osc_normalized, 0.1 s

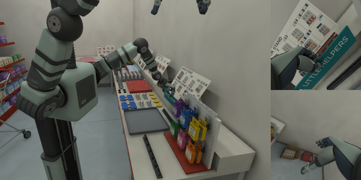R 526 -210 1555, 0 0 -100, 100 0 0, 81, tips 13 -10 103, 18 89 104, 3 89 105, -11 90 102. L 496 540 1027, 12 6 -99, -89 -44 -13, 0, tips 13 -32 104, 20 -44 105, 6 -44 105, -8 -36 47. Base. Camera 545 -596 1523, -26 89 -38, 96 28 0

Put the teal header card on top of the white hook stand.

[0.000, 0.000, 0.000, 0.000, 0.000, 0.000, -1.00, 0.000, 0.000, 0.000, 0.000, 0.000, 0.000, 0.000, 0.000, 0.000, 0.000, 0.000, 0.000, -0.002, 0.001, 0.144, 0.000, 0.000, 0.000, 1.00, 0.000, 0.000, 0.000, 0.000, 0.000, 0.000, 0.000, 0.000, 0.000, 0.000, 0.000, 0.000, 0.000, 0.000, 0.000]
